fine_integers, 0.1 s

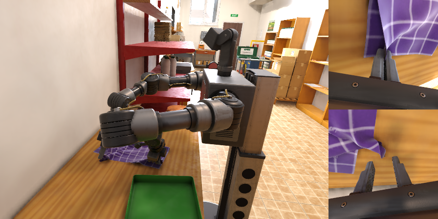R 612 135 841, 34 14 -93, -31 95 3, 34. L 324 120 825, -7 -41 -91, -21 -89 41, 2. Base. Camera 224 930 1414, 10 -93 -36, -99 -12 4
61197,13476,84085,-4232,27420,1175,3430,32367,12022,82498,26970,-3058,-321,185,0,0,0

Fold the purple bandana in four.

61210,13388,82463,-4221,27408,1179,3430,32364,12010,82504,26970,-3060,-323,279,3,0,-5
